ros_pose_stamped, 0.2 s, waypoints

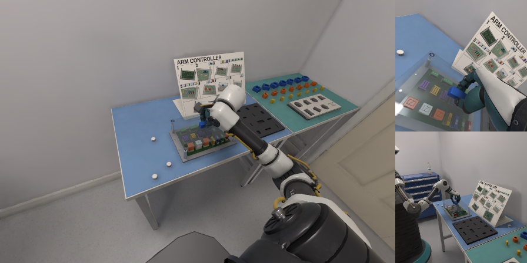R 491 -402 107, 1 0 -100, 97 -24 1, 15, tips 13 29 124, 21 59 126, 7 60 125, -10 43 56, -22 42 51. Base. Head -36 40. Camera 134 -55 574, 52 -45 -73, -58 -81 9
pose: {position: {x: 0.4907, y: -0.4016, z: 0.1066}, orientation: {x: 0.786, y: 0.618, z: 0.005, w: 0.001}}
gripper: {position: 0.0155}
thumb: {thumb_x: 0.0130, thumb_y: 0.0289, thumb_z: 0.1240}
index: {index_x: 0.0213, index_y: 0.0589, index_z: 0.1256}
middle: {middle_x: 0.0068, middle_y: 0.0599, middle_z: 0.1252}
ring: {ring_x: -0.0105, ring_y: 0.0427, ring_z: 0.0556}
little: {little_x: -0.0220, little_y: 0.0424, little_z: 0.0509}
base: {forward: 0.0000, left: 0.0000, turn_left: 0.000}
head: {pan: -0.627, tilt: 0.697}

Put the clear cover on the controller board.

pose: {position: {x: 0.4912, y: -0.4017, z: 0.1067}, orientation: {x: 0.786, y: 0.618, z: 0.006, w: 0.008}}
gripper: {position: 0.0004}
thumb: {thumb_x: 0.0175, thumb_y: 0.0652, thumb_z: 0.1079}
index: {index_x: 0.0194, index_y: 0.0364, index_z: 0.1151}
middle: {middle_x: 0.0053, middle_y: 0.0432, middle_z: 0.1166}
ring: {ring_x: -0.0107, ring_y: 0.0430, ring_z: 0.0553}
little: {little_x: -0.0214, little_y: 0.0416, little_z: 0.0515}
base: {forward: 0.0002, left: 0.0001, turn_left: 0.000}
